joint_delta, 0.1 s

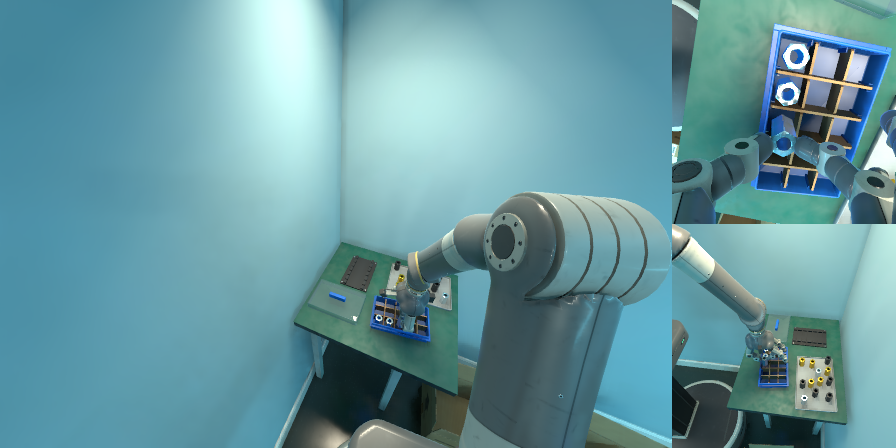R joints -8 23 4 125 -12 35 -5, 496 93 896, 5 2 -100, 98 18 5, 18, tips 0 -22 175, 30 95 177, 0 20 178, -30 94 176. Torso joints 755. Base. Camera 22 185 1637, 75 25 -62, 32 -95 0

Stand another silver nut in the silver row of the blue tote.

R499527498503507465511485t500512496i500500500m500481492r500500500 B500500500
